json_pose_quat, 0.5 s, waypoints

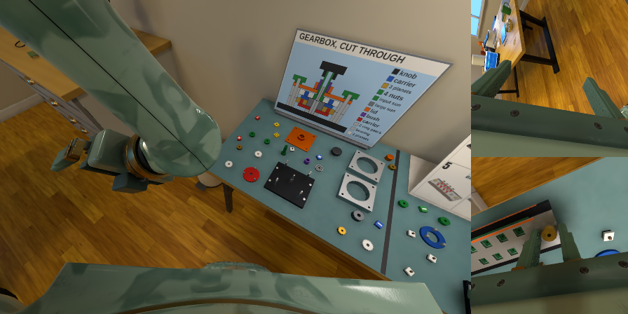R 126 -578 801, 2 1 -100, 62 78 2, 28. L 290 242 1047, 3 85 -53, 20 -52 -83, 110. Base. Camera 157 3 1312, 56 3 -83, 5 -100 0
{"right": {"position": [0.126, -0.578, 0.801], "rotation": [0.008, 0.328, 0.944, 0.005], "gripper": 0.028}, "left": {"position": [0.290, 0.242, 1.047], "rotation": [0.483, -0.870, -0.081, -0.062], "gripper": 0.110}, "base": [0.000, 0.000, 0.000]}

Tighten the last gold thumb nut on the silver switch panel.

{"right": {"rotation": [0.007, 0.328, 0.945, 0.005], "gripper": 0.022}, "left": {"position": [0.291, 0.242, 1.047]}}
